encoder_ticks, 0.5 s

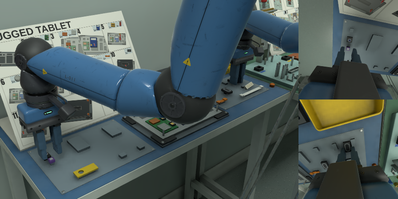R joints 18 8 85 0 -93 -14, 467 -341 17, 0 0 -100, -7 -100 0, 19. L joints 22 7 91 0 -98 -23, 451 369 43, 0 0 -100, -1 -100 0, 25. Torso joints 751. Base. Camera -173 591 487, 69 -57 -45, -64 -77 0
2252,2139,3014,2049,990,1888,19,2303,2128,3081,2047,935,1785,25,751,0,0,2048

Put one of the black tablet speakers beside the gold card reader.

2252,2138,3053,2049,953,1888,0,2302,2128,3081,2047,935,1786,25,751,0,0,2048
